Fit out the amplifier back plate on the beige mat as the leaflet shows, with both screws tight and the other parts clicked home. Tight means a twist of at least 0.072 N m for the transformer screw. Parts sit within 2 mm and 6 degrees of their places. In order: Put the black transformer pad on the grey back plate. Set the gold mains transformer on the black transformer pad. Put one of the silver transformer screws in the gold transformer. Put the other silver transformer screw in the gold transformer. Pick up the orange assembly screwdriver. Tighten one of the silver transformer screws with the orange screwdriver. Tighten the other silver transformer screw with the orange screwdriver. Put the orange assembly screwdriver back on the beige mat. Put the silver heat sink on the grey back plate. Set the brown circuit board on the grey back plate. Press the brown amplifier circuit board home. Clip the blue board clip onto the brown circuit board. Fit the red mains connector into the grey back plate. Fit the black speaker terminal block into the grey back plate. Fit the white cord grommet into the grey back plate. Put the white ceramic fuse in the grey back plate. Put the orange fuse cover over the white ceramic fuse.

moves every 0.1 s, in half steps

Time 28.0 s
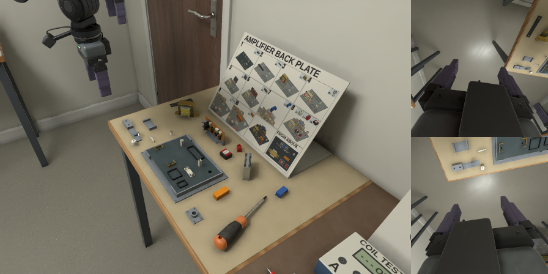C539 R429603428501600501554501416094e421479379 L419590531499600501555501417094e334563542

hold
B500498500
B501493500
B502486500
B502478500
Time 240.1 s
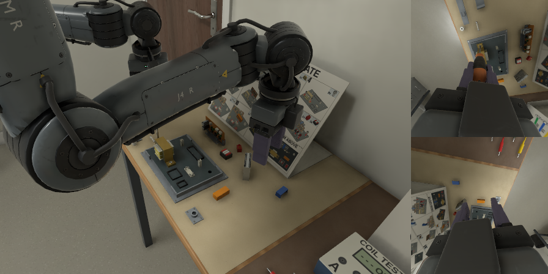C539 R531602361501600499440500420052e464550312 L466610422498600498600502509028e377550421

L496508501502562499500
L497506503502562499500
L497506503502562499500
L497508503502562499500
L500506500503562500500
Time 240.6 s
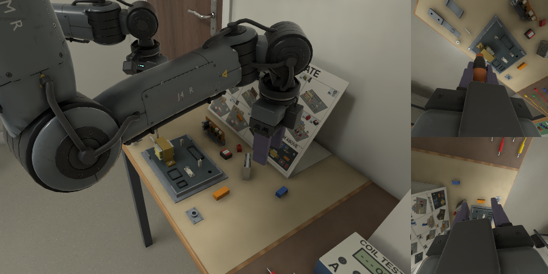C539 R531602361501600499440500420052e464550311 L466610421498600499590501457028e375550420

L500506503502562499500
L498506504502562499500
L500506503502562499500
L500506503502562499500
L500506503502562499500
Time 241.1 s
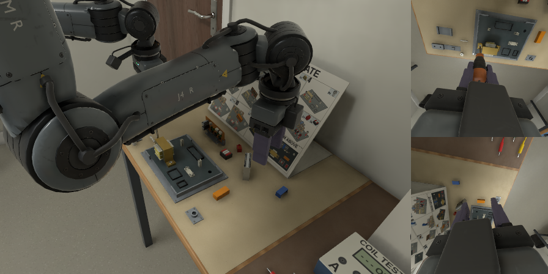C539 R531602361501600499440500420052e464550311 L465610421498600501545502411028e375550419

L498506504500562497500
L501506502502560499500
L501506502502562499500
L501506502502562499500
L500506503500562497500
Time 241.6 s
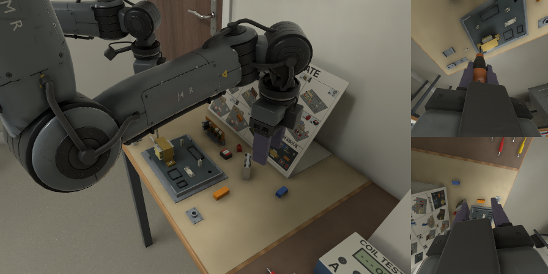C539 R531602361501600499440500420052e464550311 L465610422498600501495501400028e376550417

L500506503500562497500
L500508503500562497500
L502506499502562499500
L502506499502562499500
L501506502499562498500
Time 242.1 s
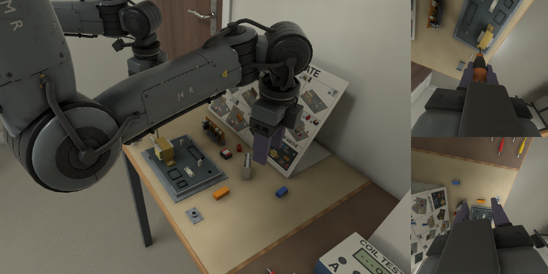C539 R531602361501600499440500420052e464550311 L465610423499600502435501424028e378550416

L501506502499562498500
L501508502499562498500
L502506499502560499500
L501506502499562498500
L501506502499562498500
